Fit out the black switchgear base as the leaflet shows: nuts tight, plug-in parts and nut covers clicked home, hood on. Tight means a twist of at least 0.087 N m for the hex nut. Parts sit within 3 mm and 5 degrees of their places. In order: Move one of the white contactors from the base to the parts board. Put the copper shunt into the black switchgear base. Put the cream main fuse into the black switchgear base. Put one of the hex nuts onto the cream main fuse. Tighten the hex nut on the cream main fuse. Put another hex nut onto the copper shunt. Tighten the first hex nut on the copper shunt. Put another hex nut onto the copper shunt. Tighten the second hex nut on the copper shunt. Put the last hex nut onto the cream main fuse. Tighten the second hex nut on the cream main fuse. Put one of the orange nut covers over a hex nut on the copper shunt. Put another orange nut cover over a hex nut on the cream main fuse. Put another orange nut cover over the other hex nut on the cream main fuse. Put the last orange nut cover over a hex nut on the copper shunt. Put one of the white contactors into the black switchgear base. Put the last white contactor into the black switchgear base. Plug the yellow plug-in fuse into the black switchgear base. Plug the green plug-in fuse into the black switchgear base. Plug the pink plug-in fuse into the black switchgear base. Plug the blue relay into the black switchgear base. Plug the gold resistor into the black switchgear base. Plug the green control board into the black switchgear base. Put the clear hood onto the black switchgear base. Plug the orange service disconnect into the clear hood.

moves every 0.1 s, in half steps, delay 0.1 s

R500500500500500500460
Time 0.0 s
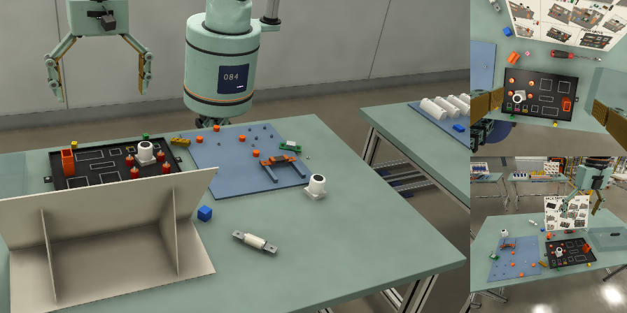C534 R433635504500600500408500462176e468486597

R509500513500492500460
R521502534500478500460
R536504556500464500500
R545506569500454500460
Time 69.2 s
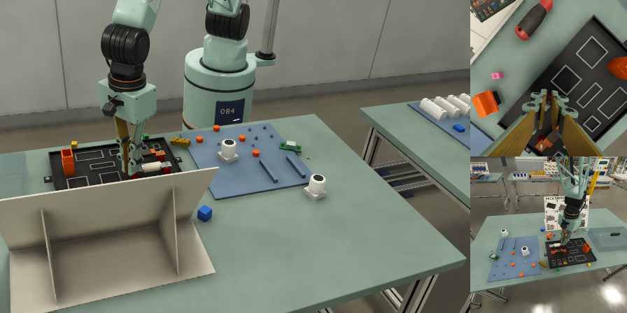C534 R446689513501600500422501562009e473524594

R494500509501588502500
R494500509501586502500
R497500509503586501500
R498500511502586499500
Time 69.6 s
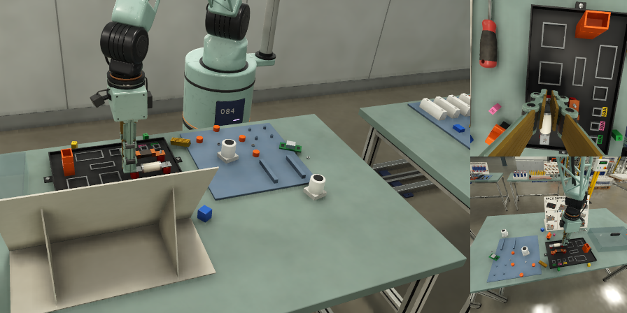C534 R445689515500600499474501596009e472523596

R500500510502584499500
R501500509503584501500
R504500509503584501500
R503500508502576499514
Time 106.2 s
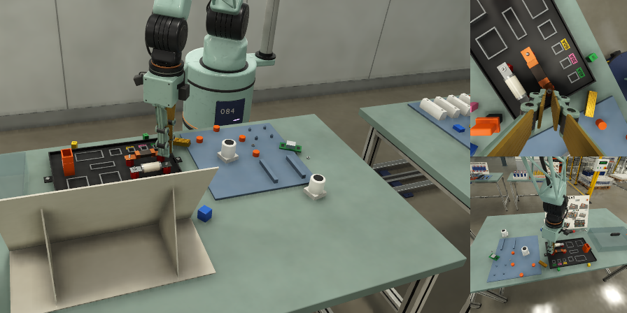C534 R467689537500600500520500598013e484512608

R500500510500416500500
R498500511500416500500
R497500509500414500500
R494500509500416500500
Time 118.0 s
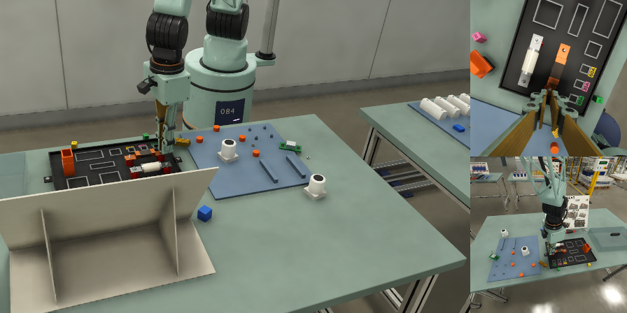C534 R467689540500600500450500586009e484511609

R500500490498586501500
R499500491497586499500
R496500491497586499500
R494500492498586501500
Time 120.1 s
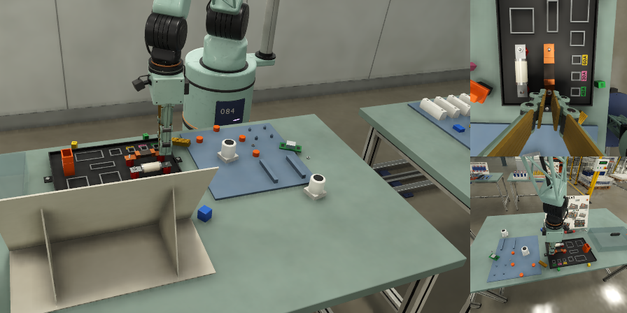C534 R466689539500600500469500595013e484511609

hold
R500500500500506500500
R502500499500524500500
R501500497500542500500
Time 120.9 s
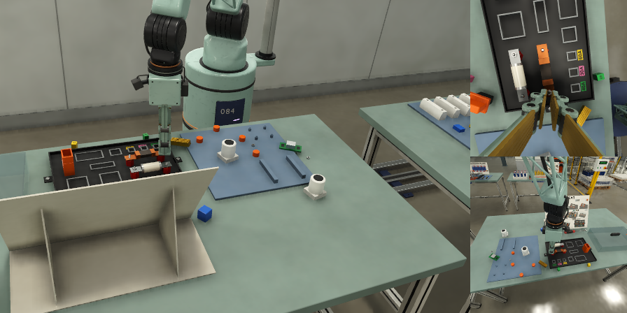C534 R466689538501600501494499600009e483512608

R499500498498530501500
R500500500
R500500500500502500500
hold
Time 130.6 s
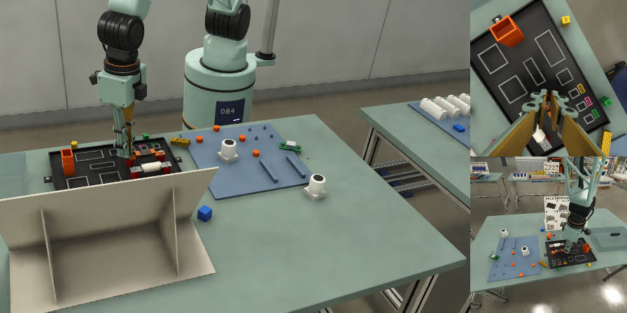C534 R439689531500600499535501594009e469517605

R499502503500532500500
R501502497502486499500
R498502494502446499500
R496500491500422500500
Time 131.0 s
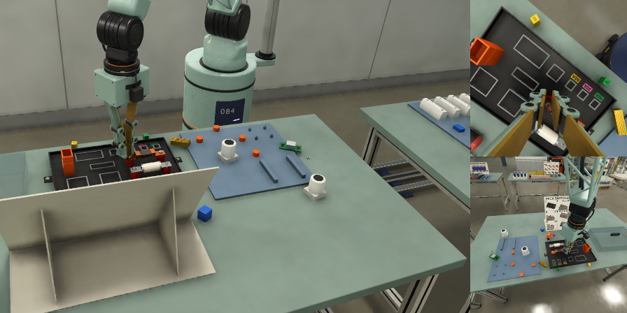C534 R439689532500600499560500580014e469517605

R496500491498416501500
R500500490500414500500
R500502490500414500500
R502500489500414500500
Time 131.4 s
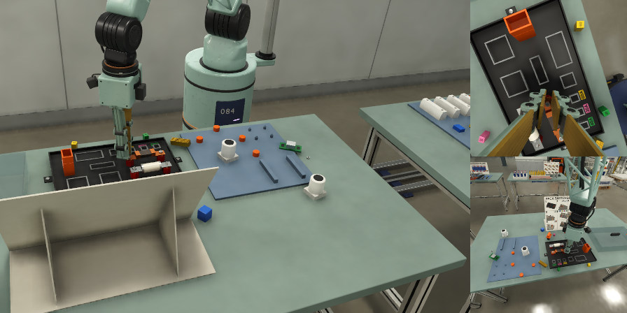C534 R439689530500600500503500600013e469518604

R503500491498414501500
R505500489498412501500
R506502491500412500500
R507502493500412500500
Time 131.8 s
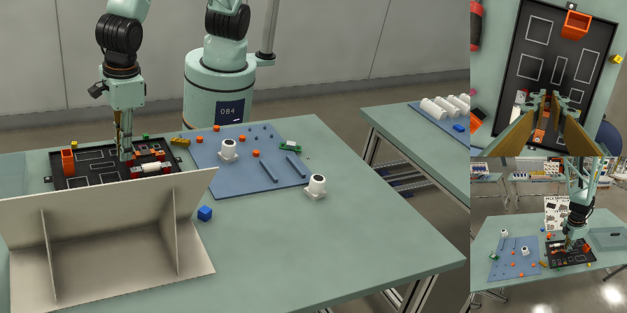C534 R440689527500600500443500582013e469518603

R508502494500414500500
R509500496500414500500
R509500496500426500486
R506500498500456500500
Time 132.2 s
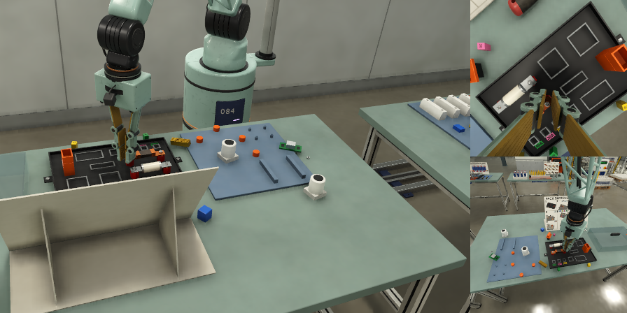C534 R441689526500600500406500533014e470519602

R500500500500498500500
R494500502500544500500
R491500504500576500500
R490500507500590500500
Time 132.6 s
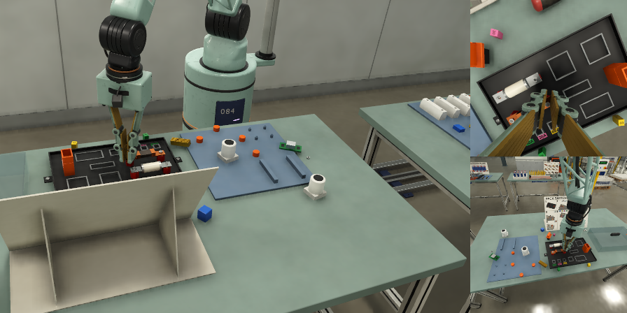C534 R442689526500600500404500527009e470519602

R490500510500592500500
R491500508500590500500
R492500510501588502500
R495500511503588501500
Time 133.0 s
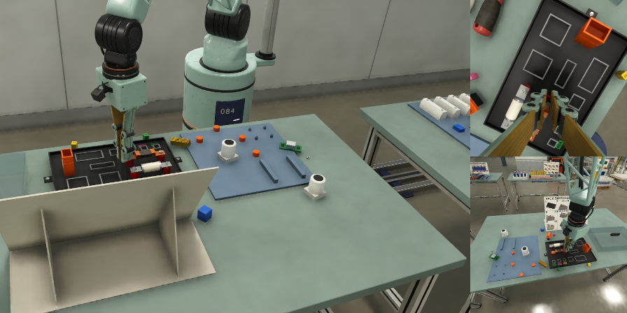C534 R440689527501600499439502579009e469518603

R496500512503586501500
R498500511502584499500
R501500512503584501500
R502500511503584501500
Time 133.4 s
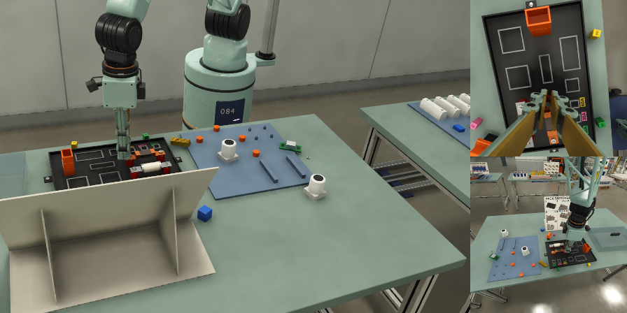C534 R439689529500600499497501600009e468518604

R502500511502584499500
R504500509501576497514
R502500506502550499504
R501498502503522501500
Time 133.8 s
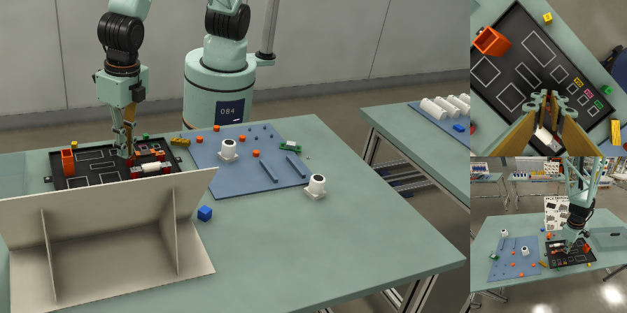C534 R440689531500600499553501585009e469517605

hold
hold
hold
hold
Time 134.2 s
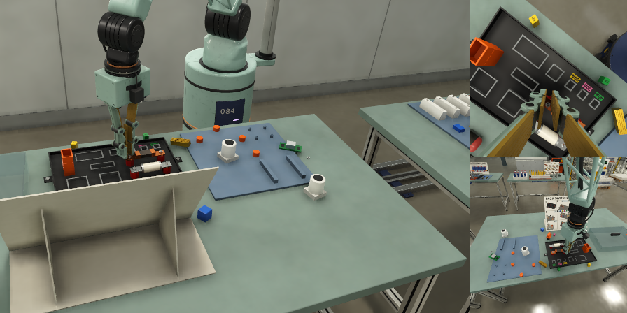C534 R440689532500600500561500579013e469517605

hold
R498500497499466498500
R497500492499432498500
R496500491500416500500
R498500489500416500500
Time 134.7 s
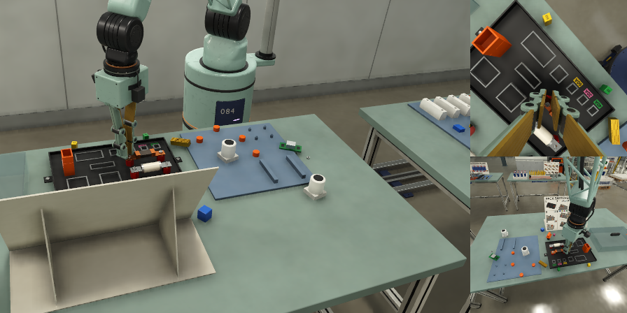C534 R439689531500600500541500591013e469517605

R498500489500416500500
R500502490500414500500
R503502491500414500500
R505500489500412500500
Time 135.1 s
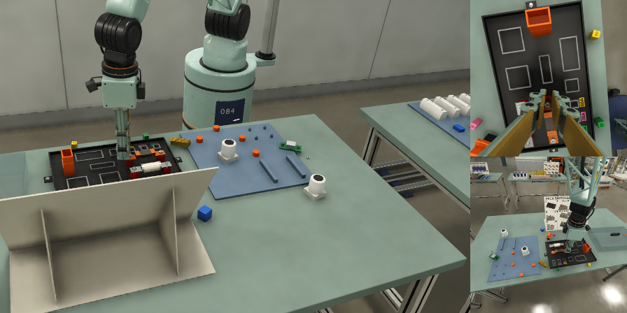C534 R439689529500600500481500598013e469518603

R506500491500412500500
R507500493500412500500
R507500493500412500500
R510500493500412500500
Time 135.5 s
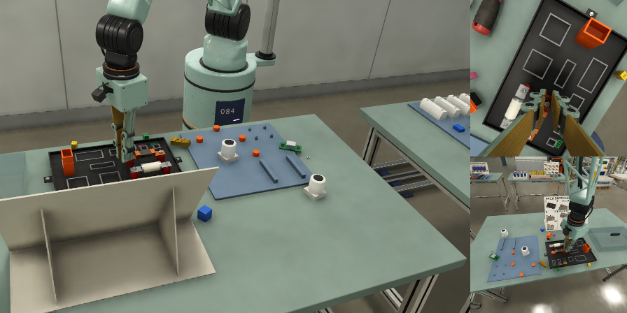C534 R440689527500600500427500568014e469519602

R509500496499416498486
R509500499499438498500
R504500499498470501500
R496500501498518501500
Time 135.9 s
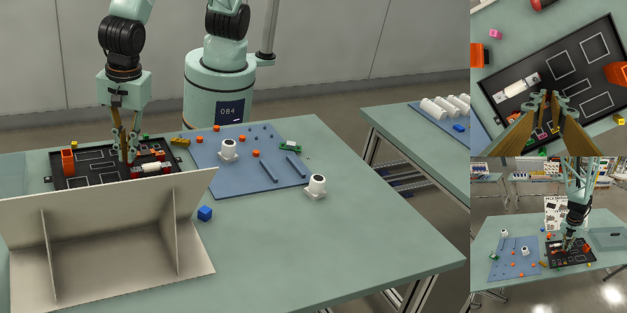C534 R442689526501600500402501518010e470519602

R492500503500560500500
R488500503502584499500
R489500505500590500500
R490500507500590500500
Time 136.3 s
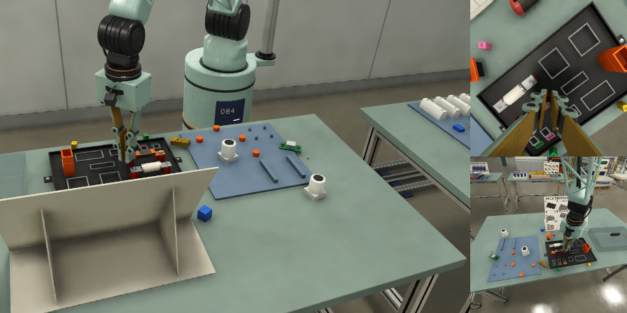C534 R441689526501600500412500547009e469519602

R491500508499588503500
R492500510503588501500
R495500511503588501500
R495500511503586501500
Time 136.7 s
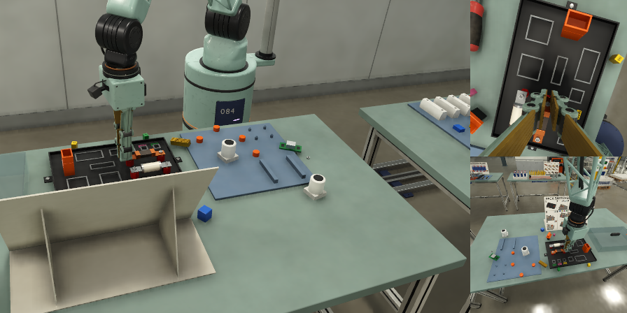C534 R439689528501600499458501591009e469518603

R498500511503584501500
R498500511503584501500
R501500512502584499500
R502500511503584501514
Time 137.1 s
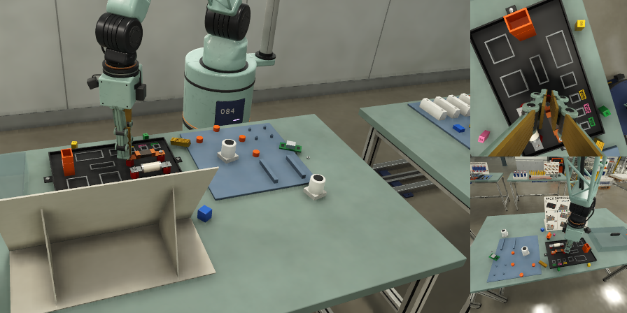C534 R439689530501600499518501598009e468518604

R503498508503566501504
R501498504503536501500
R498500501500492500500
R498502494500450500500
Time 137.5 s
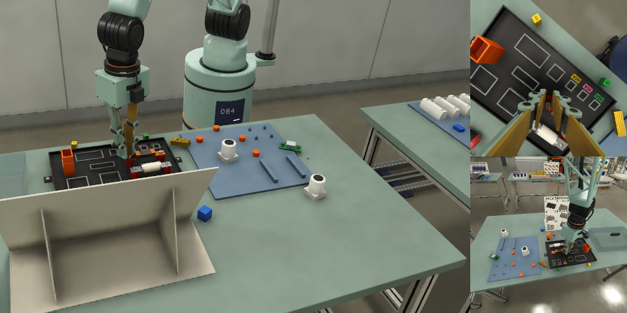C534 R440689532500600500559500581019e469517605

R496500491500422500500
R498500489500414500500
R498500489500414500500
R500500490500414500500
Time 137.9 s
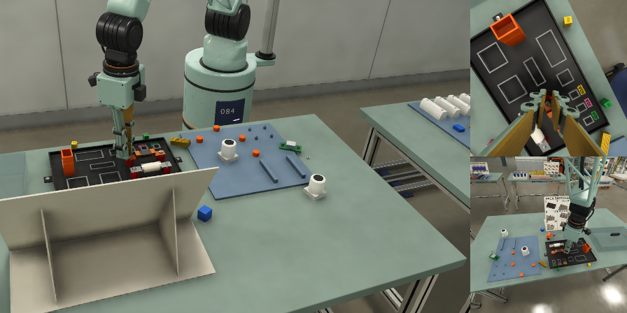C534 R439689530500600500518500598013e469518604

R502500489500414500500
R503500491500414500500
R505502489500412500500
R506502491500412500500
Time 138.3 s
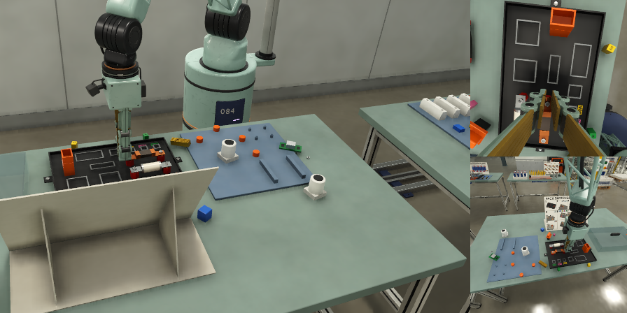C534 R439689528500600500457500591013e469518603

R509500492500412500500
R510500493500412500500
R509500496498414501500
R508500497498428501487
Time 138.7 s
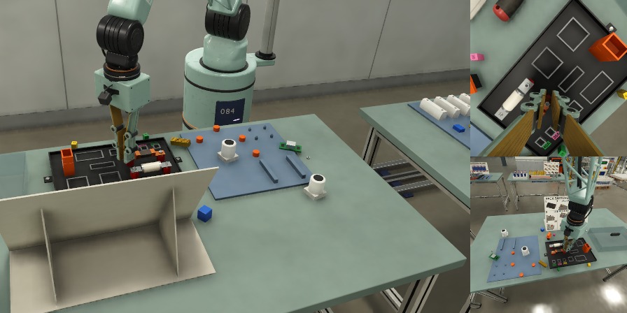C534 R441689526500600501412500547013e470519602

R506500498500456500500
R500500500500498500500
R493500505499544498500
R489500505499576498500
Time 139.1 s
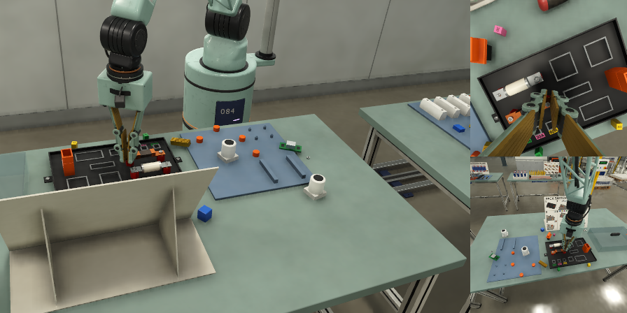C534 R442689526500600500401500517009e471519602

R490500507502590499500
R491500508503590501500
R492500510501590502500
R492498510501590502500
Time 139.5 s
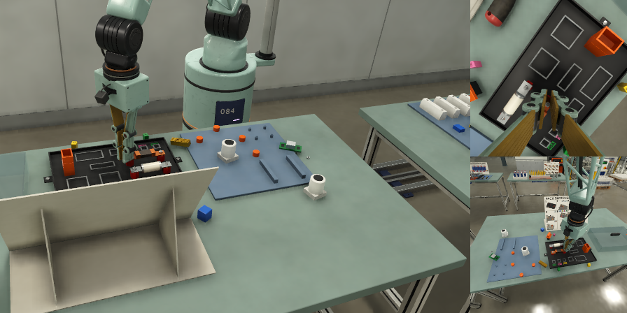C534 R440689527501600500427501568009e469519602

R493500512502588499500
R496500512502588499500
R498498511502586499500
R501498512503584501500
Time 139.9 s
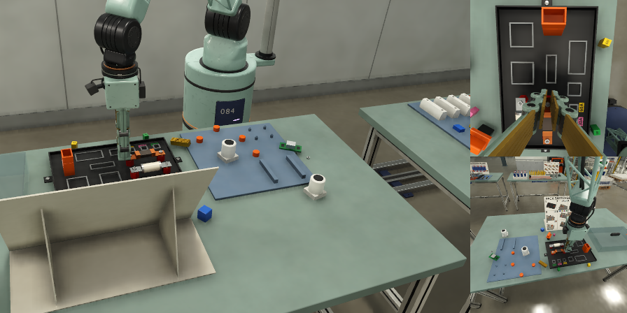C534 R439689529501600499481501598009e468518604

R502500511502584499500
R502498511502586499500
R504498509502576499515
R502498506502550499504
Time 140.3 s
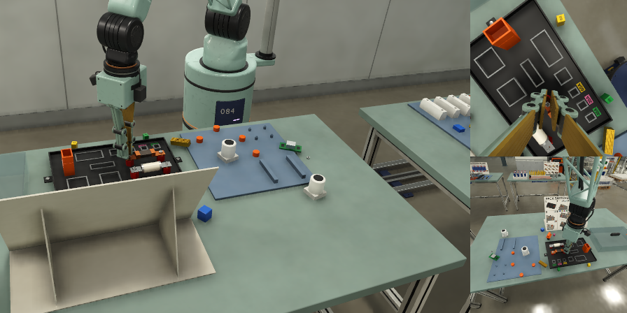C534 R439689531500600499541501591009e469517605

R501498502500522500500
hold
R501502502502500499500
hold
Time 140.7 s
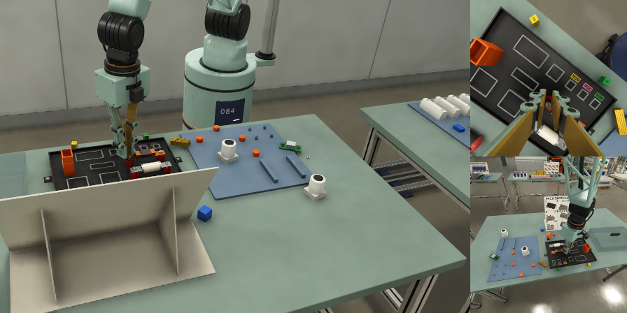C534 R440689532500600499561501579013e469517605

R500500500
hold
hold
R499500496500466500500
R497500492500432500500
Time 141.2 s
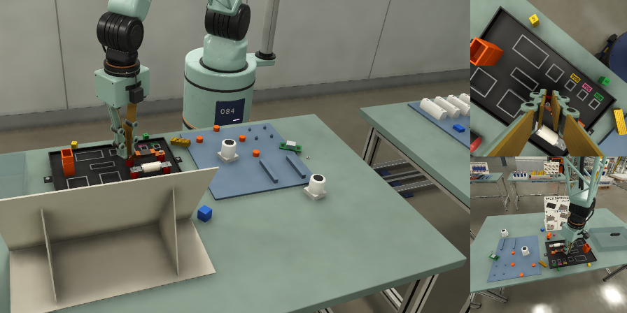C534 R439689532500600500561500579013e469517605

R496500491500416500500
R498500489500416500500
R499500488500416500500
R500502490500414500500
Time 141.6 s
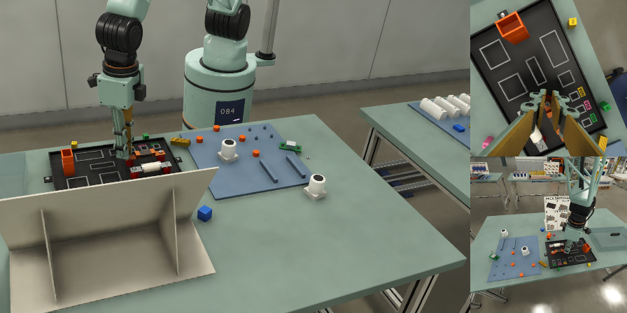C534 R439689530500600500512500599013e469518604

R502500492500412500500
R503500491499412498500
R506500491499414498500
R506500491498412501500
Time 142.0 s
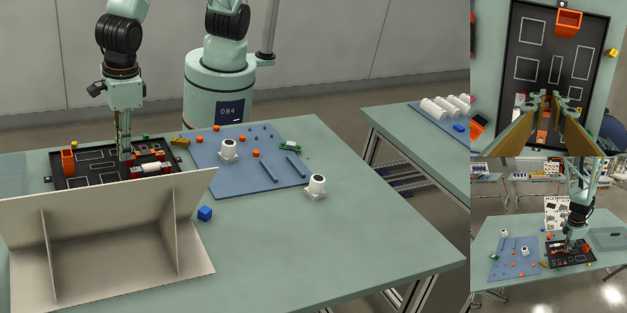C534 R439689528500600500452500587013e469519603

R509500492498412501500
R511500495500412500500
R511500498500414500487
R508500497500438500500
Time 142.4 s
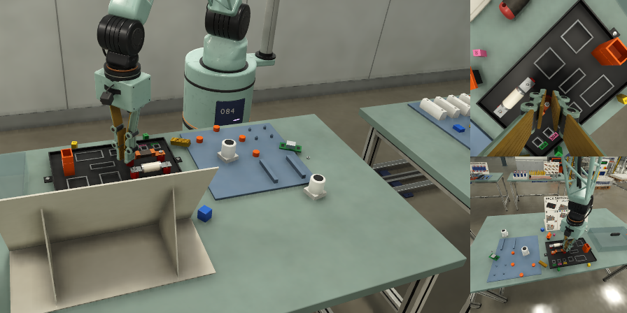C534 R441689526500600500409500542014e470519602

R503500498500470500500
R497502499500518500500
R491500504499560498500
R489500505499584498500
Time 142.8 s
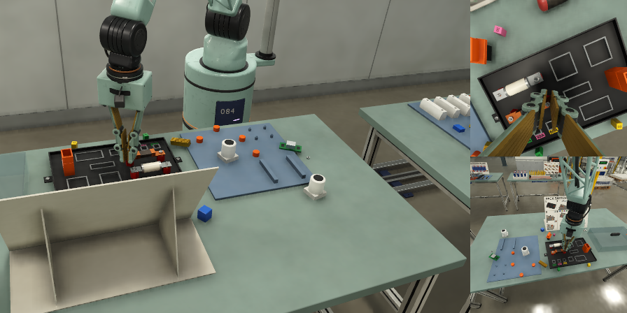C534 R442689526500600500401500515009e470519601

R488500508500590500500
R491500508501590502500
R492500510501590502500
R493500512503588501500
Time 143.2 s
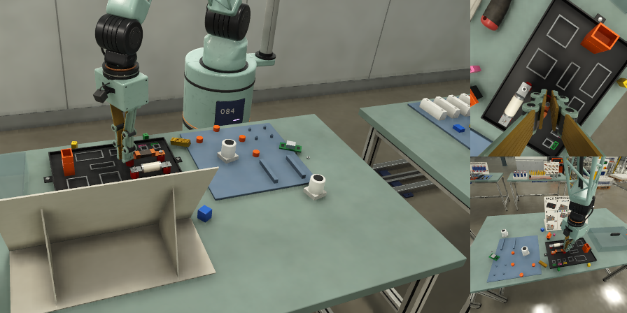C534 R440689527501600499431501573009e469519603

R495500511503588501500
R498500511503586501500
R498500511503584501500
R501500512502584499500
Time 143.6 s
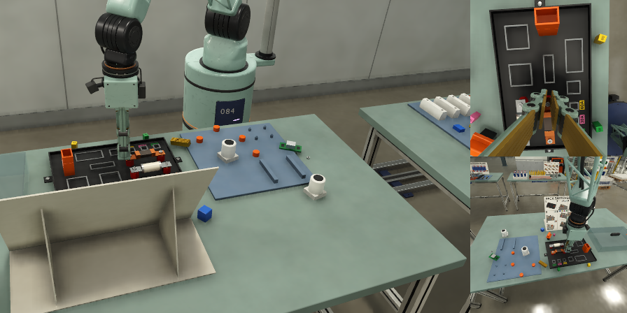C534 R439689529500600499488501599009e469518604

R502500511502584499500
R504500509502584499514
R503500508503566501504
R502500503502536499500
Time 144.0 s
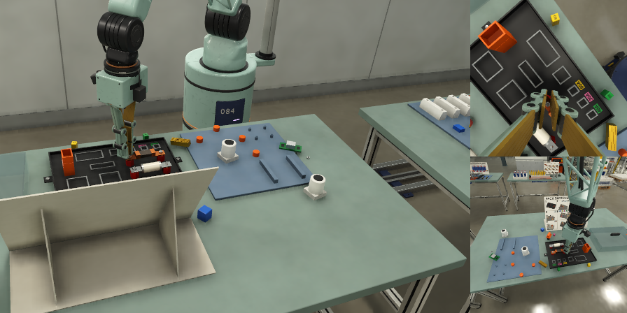C534 R439689531500600499547501588009e469517605

R499500498502492499500
R497500495502448499500
R496500491502422499500
R498500489500414500500
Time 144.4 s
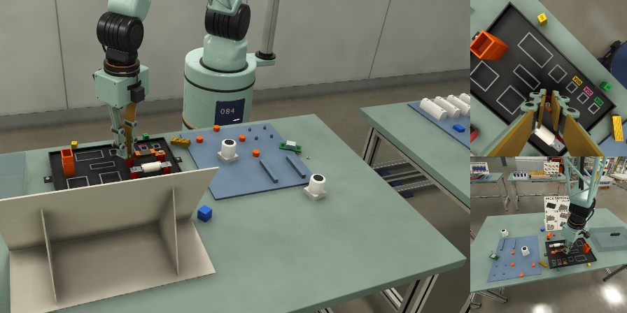C534 R439689531500600500547500588013e469517605

R499500488500414500500
R500500490500416500500
R500500490500414500500
R503500491498414501500
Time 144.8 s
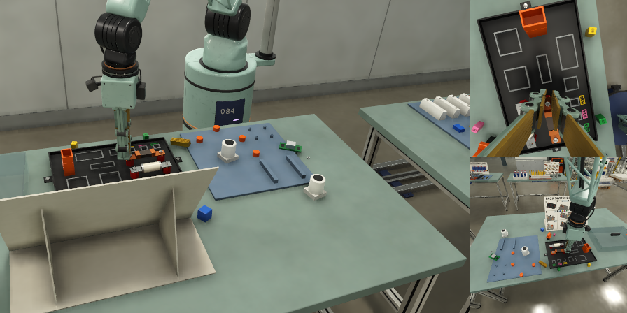C534 R439689529500600500487500599013e469518603

R506500491498412501500
R506500491500412500500
R507502493500412500500
R510502493500412500500
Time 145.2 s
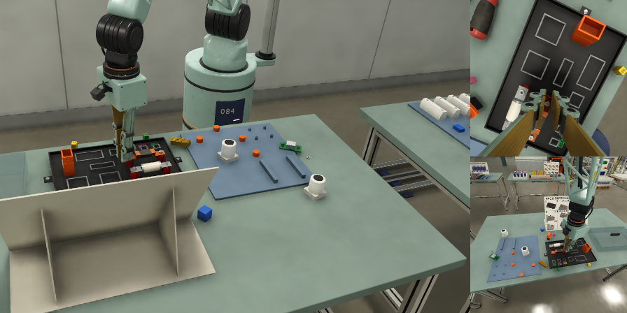C534 R440689527500600500431500573014e469519602

R511500495500414500500
R509500496500428500486
R504500499500456500500
R500500500499498498500
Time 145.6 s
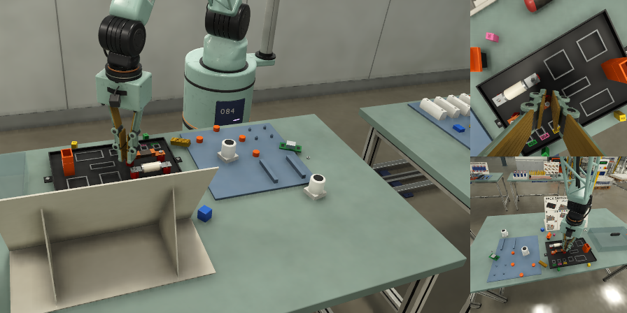C534 R442689526500600500402500521013e470519602

R494500502500544500500
R491500504500576500500
R490500507500588500500
R490500507500590500500
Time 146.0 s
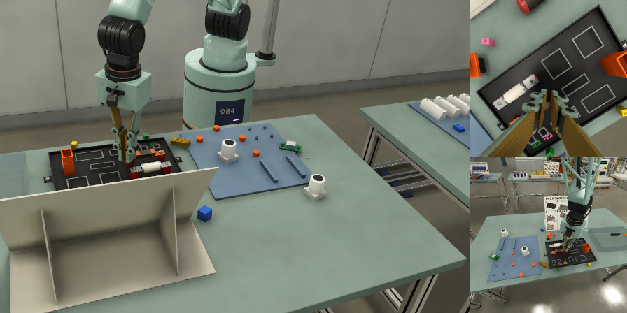C534 R441689526500600500409500541009e470519602

R491500508501590502500
R492500510502588503500
R495500511503588501500
R495500511502586499500
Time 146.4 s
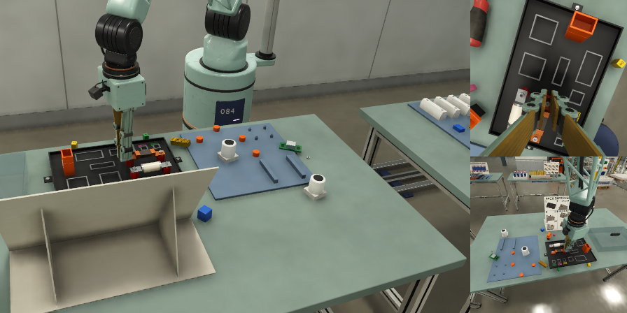C534 R439689528500600499452501588009e469518603

R498500511502586499500
R498498511501584502500
R501498512503584501500
R502500511502584499500
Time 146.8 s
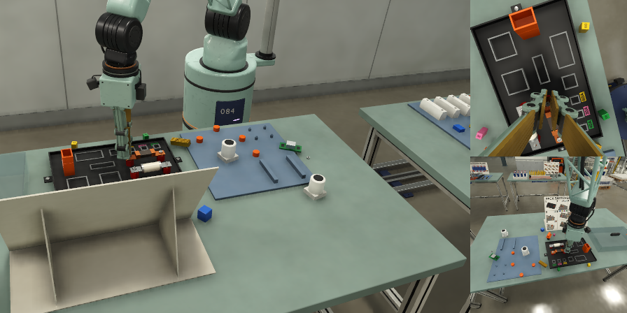C534 R439689530500600499512501599009e469517604

R504500509502576499514
R502500506503548501504
R501500502502522499500
hold
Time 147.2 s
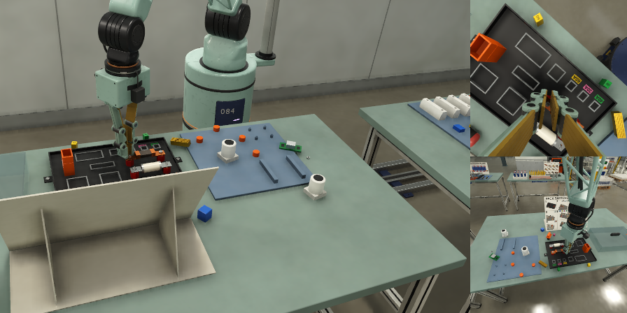C534 R440689532500600500559501581010e469517605

R500500500
hold
hold
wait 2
R499500496500466500500
